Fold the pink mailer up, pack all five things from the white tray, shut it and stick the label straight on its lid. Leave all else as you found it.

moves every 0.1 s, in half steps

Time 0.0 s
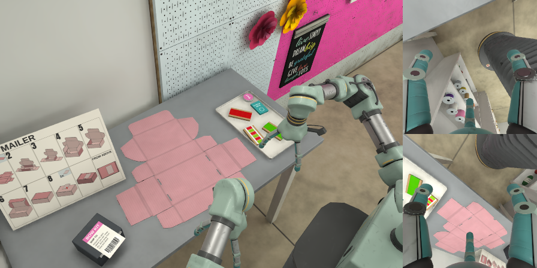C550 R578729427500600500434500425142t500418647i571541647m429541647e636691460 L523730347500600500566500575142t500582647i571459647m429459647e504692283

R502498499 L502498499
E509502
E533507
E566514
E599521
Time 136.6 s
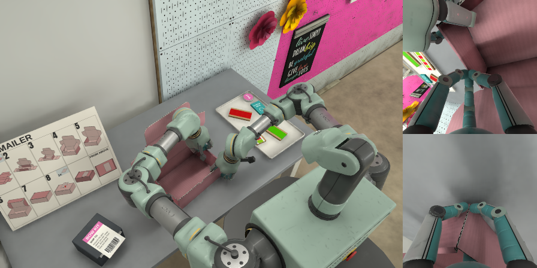C550 R526778435485597519463512408005t500488645i506504643m489505642e592700460 L508759451527592528435539435000t500504646i505494647m494495647e461704372

Rt499510495i491497495 L500540497t500488494i484512489m515511490
Rt499510495m512490491 Lt500493497i490509493m510508494
R498500499t499511495 Lt500495498i492509495m507508496
Rt499511494
Rt499511495i492498496
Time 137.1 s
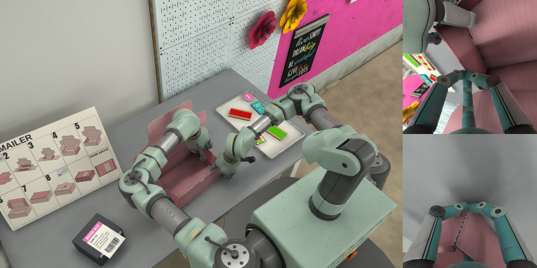C550 R526778435485597518462512408006t500488645i506504643m489505642e592700460 L508760451528592528435539435000t500500644i505490648m494490648e461705372

Rt499511495
Rt499511494
Rt499511494
Rt499511494
Rt499511494 L500526497i491512494m508511494
Rt498511494i492499496m512489491 L500512497
Rt498511494 L498498499492500507500
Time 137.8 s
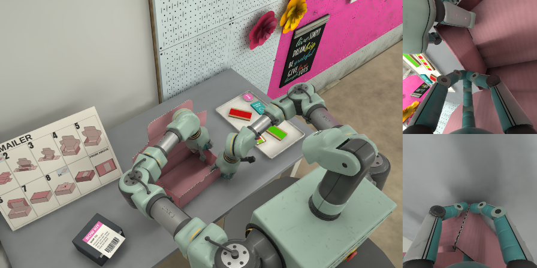C550 R526778435485597518462511408006t500488645i507504643m489505642e592700460 L508760451528592528435539435000t500500644i505490648m494490648e461705372

Rt498511495i493499497 L497484500487500513500
Rt498511495 L496476505478500524500t500498499
Rt498510495m513488490 L499472507469500532500m509510494
Rt498510495 L502474507460500540500t500495497i490511492m510510493
Rt498510494 L506480505458500543500t500494497i488510492m511509493
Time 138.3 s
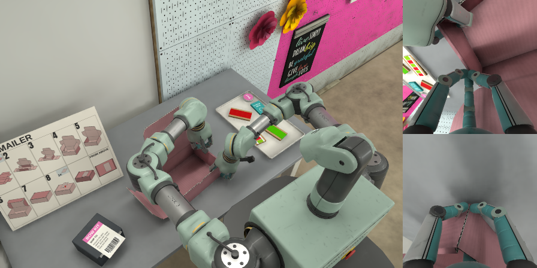C550 R526778435485597519463512408006t500488645i507505643m489505642e591700460 L507757452514598513431519430000t500503646i506494648m493494648e469696381

Rt498510494i493499497m512488490 L506488505458500543500t500492496i487510491m512509492
Rt498510495 L505492507464500538500i486511490m513510491
Rt498510495m512489491 L503494502474500530500t500491495i485511490m514510491
Rt498510495 L503494500t500490494i484512488m515511489
Rt498510495 Lt500489494i483513488m516511489
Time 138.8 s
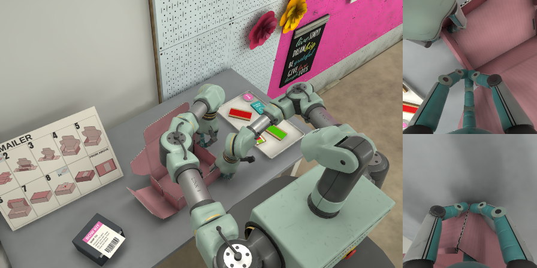C550 R526778435485597519463512408006t500488645i507505643m489505642e591700460 L507756453490599490430486430000t500503646i505494648m493494648e488688393

Rt498510495m512488490 Lt500488494i482513487m517512488
Rt498510495 Lt500488493i481514486m518512487
Rt498510495i493500497m513488490 Lt500487492i480514485m519513486
Rt498510495m512488490 Lm520513486
Rt498512494i491498496m517486486 L500498497t500486491i478516483m521514484
R502502497t498514493i489497494m519485484 L498504499t500485491i478516482m522515483
R502504497t498514492m519485483 L497510500t500484490i477517481m523515482
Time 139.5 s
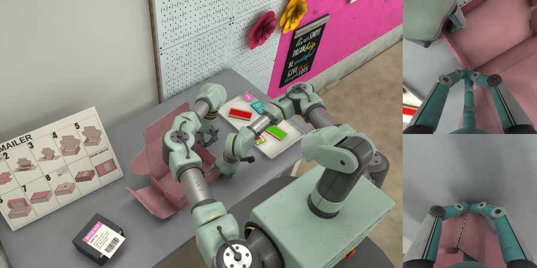C550 R526778435485597519463512408005t500488645i506505643m489505642e591700460 L507756453489599489430484430000t500503645i505494648m494494647e489688394

Rt498514492m517485485 L497518500i476517480m524516481
Rt498514492m516486486 L497522500t500483489i475518479m524516480
R502504497t498514492 L498526499t500482488i474518478m525517479
Rt498514492 L497532498
Rt498514493i490498495 L495536496
